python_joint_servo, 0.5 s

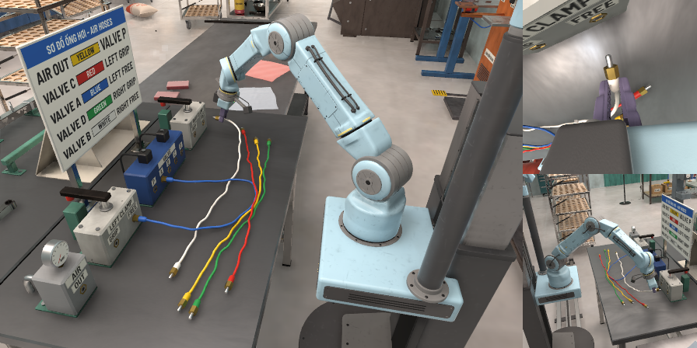R joints 33 45 -8 82 8 48 -57, 579 -374 77, 26 -4 -97, -14 -99 0, 13. Torso joints 504. Base. Camera 199 798 692, 16 -80 -58, -98 -20 0
arm.servo_j([0.578, 0.785, -0.143, 1.436, 0.133, 0.842, -0.987])
arm.gripper.move(0.013)
torso.move(0.504)
base.move(0.000, 0.000, 0.000)

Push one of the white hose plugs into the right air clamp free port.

arm.servo_j([0.607, 0.882, -0.087, 1.313, 0.097, 0.886, -1.098])
arm.gripper.move(0.000)
